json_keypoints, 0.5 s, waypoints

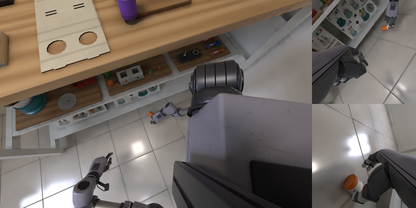R 204 -289 64, 34 -24 -91, 51 86 -4, 72, tips 15 4 125, 24 90 125, 5 91 126, -11 40 66, -27 37 59. L 442 91 293, -2 14 -99, -14 98 14, 0, tips 33 -78 95, 26 -110 121, 5 -40 64, -11 -38 59, -27 -36 55. Base. Camera 167 -53 1093, 5 -34 -94, -99 -14 0
{"right": {"points": [163.1, -260.0, 172.7, 180.8, -328.4, 65.4, 227.4, -249.6, 62.0], "thumb": [15.0, 3.8, 124.6], "index": [24.5, 90.2, 125.3], "middle": [5.0, 90.5, 125.6], "ring": [-11.3, 39.7, 66.1], "little": [-27.0, 37.5, 59.2]}, "left": {"points": [444.1, 74.2, 411.5, 440.6, 100.6, 294.0, 443.4, 81.0, 291.2], "thumb": [32.6, -78.3, 94.7], "index": [26.4, -109.8, 121.3], "middle": [5.0, -40.3, 64.0], "ring": [-11.2, -37.8, 59.1], "little": [-26.8, -35.9, 54.7]}, "base": [0.0, 0.0, 0.000]}

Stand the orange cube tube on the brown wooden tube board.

{"right": {"points": [167.9, -268.5, 138.2, 190.9, -334.8, 32.1, 233.8, -262.3, 29.6], "thumb": [15.0, 8.4, 124.6], "index": [24.3, 86.1, 125.3], "middle": [5.0, 86.8, 125.0], "ring": [-11.3, 40.7, 66.1], "little": [-27.3, 37.4, 59.3]}, "left": {"points": [444.1, 74.1, 411.4, 440.7, 100.4, 293.9, 443.4, 80.8, 291.1], "thumb": [33.4, -78.6, 94.7], "index": [26.5, -109.9, 121.5], "middle": [5.0, -39.9, 64.2], "ring": [-11.6, -37.8, 59.0], "little": [-26.5, -36.0, 54.9]}}
